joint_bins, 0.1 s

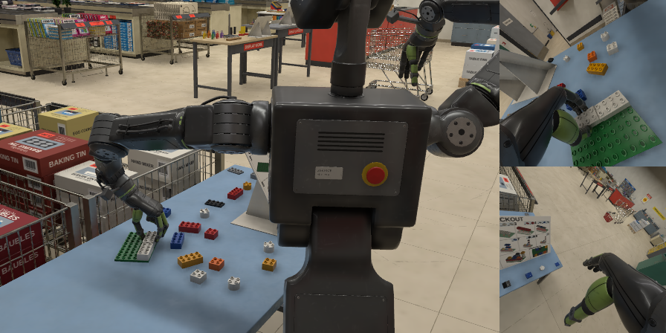R joints -18 137 37 105 110 -59 44, 480 -248 495, 0 0 -100, 100 0 0, 96, tips 15 -12 123, 21 106 124, 4 106 125, -13 107 122, -28 104 102. L joints 65 67 -107 56 145 -70 -126, 371 475 31, -1 -2 -100, 2 100 -2, 25, tips 14 -27 124, 23 -67 126, 5 -67 126, -10 -43 56, -22 -42 51. Torso joints 468. Base. Camera -939 169 748, 94 1 -35, 2 -100 2

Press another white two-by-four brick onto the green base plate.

127 128 128 128 128 128 128 255 128 128 128 128 128 128 128 128 128 128 128 128 128 128 128 124 125 130 122 131 126 124 28 128 128 128 128 128 128 128 128 128 128 128 128 128 128 128 128 128 128 128
